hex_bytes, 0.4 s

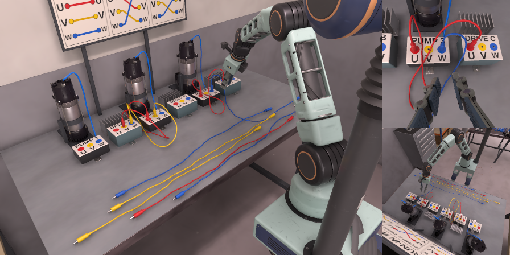R 135 593 1216, -18 87 46, 63 -26 73, 25. Base. Camera 715, -2 56 83, 100 4 0

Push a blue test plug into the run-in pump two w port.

68A8316F27EF4DA3CED1E800800800
